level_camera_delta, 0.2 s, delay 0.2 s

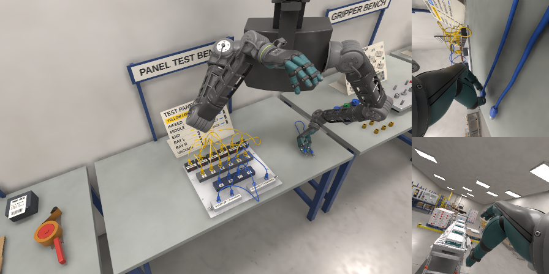R 243 371 586, 46 65 -61, 12 -72 -68, 96, tips 15 -12 123, 21 106 124, 4 106 125, -13 107 122. L 495 1085 1001, -1 59 -81, 100 0 -2, 0, tips 14 -36 124, 20 -59 126, 7 -44 65, -10 -42 57. Base. Camera 1109, -6 68 73, 100 9 0

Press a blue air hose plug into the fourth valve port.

R500500500 L471440507515480502499t504482494i499519492m500499498r500499499 B500500500
